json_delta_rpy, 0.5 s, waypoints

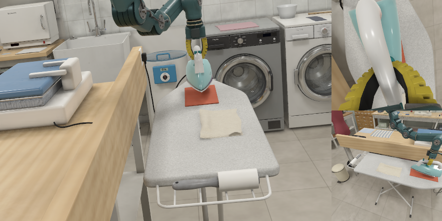R 229 442 1039, 0 1 -100, 100 0 0, 13. Base. Camera 210 -1580 1454, -7 95 -30, 99 3 -12

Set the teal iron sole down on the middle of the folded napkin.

{"arm": {"position": {"x": 39.4, "y": -180.4, "z": 5.9}, "rotation": {"roll": -0.2, "pitch": 0.1, "yaw": -0.2}, "grip": 0.04}, "base": {"forward": 0.2, "left": 0.0, "turn_left": 0.0}}
